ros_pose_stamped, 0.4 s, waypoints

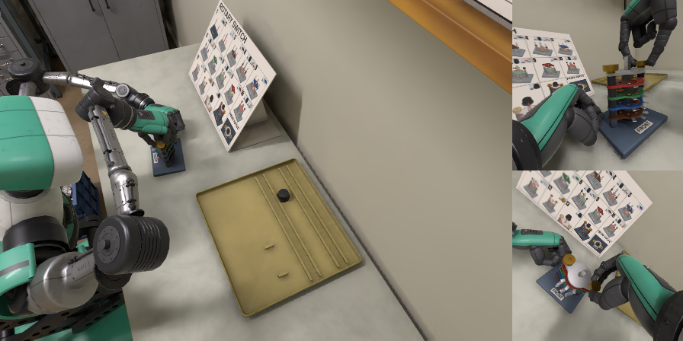R 466 45 128, 0 0 -100, 100 4 0, 17, tips 16 30 124, 23 61 125, 6 63 125, -9 40 58, -21 40 53. L 516 126 23, 6 -74 -67, -78 38 -50, 0, tips 21 -44 80, 18 -46 124, 6 -43 74, -10 -40 67, -22 -39 60. Base. Camera 432 -577 806, 27 51 -82, 89 -45 2
right_pose: {position: {x: 0.4658, y: 0.0453, z: 0.1281}, orientation: {x: 0.692, y: 0.721, z: 0.001, w: 0.001}}
right_gripper: {position: 0.0173}
right_thumb: {thumb_x: 0.0155, thumb_y: 0.0297, thumb_z: 0.1239}
right_index: {index_x: 0.0234, index_y: 0.0611, index_z: 0.1249}
right_middle: {middle_x: 0.0062, middle_y: 0.0629, middle_z: 0.1253}
right_ring: {ring_x: -0.0094, ring_y: 0.0400, ring_z: 0.0579}
right_little: {little_x: -0.0211, little_y: 0.0399, little_z: 0.0527}
left_pose: {position: {x: 0.5165, y: 0.1264, z: 0.0228}, orientation: {x: 0.404, y: -0.818, z: 0.381, w: 0.149}}
left_gripper: {position: 0.0000}
left_thumb: {thumb_x: 0.0211, thumb_y: -0.0441, thumb_z: 0.0802}
left_index: {index_x: 0.0175, index_y: -0.0456, index_z: 0.1238}
left_middle: {middle_x: 0.0060, middle_y: -0.0435, middle_z: 0.0742}
left_ring: {ring_x: -0.0098, ring_y: -0.0403, ring_z: 0.0665}
left_little: {little_x: -0.0224, little_y: -0.0390, little_z: 0.0600}
base: {forward: 0.0000, left: 0.0000, turn_left: 0.000}

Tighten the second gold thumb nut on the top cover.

right_pose: {position: {x: 0.4672, y: 0.0458, z: 0.1276}, orientation: {x: 0.747, y: 0.665, z: 0.001, w: 0.000}}
right_gripper: {position: 0.0020}
right_thumb: {thumb_x: 0.0155, thumb_y: 0.0434, thumb_z: 0.1202}
right_index: {index_x: 0.0223, index_y: 0.0550, index_z: 0.1229}
right_middle: {middle_x: 0.0060, middle_y: 0.0557, middle_z: 0.1226}
right_ring: {ring_x: -0.0105, ring_y: 0.0419, ring_z: 0.0562}
right_little: {little_x: -0.0209, little_y: 0.0403, little_z: 0.0520}
left_pose: {position: {x: 0.5170, y: 0.1274, z: 0.0134}, orientation: {x: 0.410, y: -0.820, z: 0.371, w: 0.149}}
left_thumb: {thumb_x: 0.0211, thumb_y: -0.0438, thumb_z: 0.0810}
left_index: {index_x: 0.0200, index_y: -0.0344, index_z: 0.1184}
left_middle: {middle_x: 0.0060, middle_y: -0.0435, middle_z: 0.0743}
left_ring: {ring_x: -0.0095, ring_y: -0.0402, ring_z: 0.0663}
left_little: {little_x: -0.0228, little_y: -0.0387, little_z: 0.0605}
base: {forward: 0.0002, left: 0.0000, turn_left: 0.000}
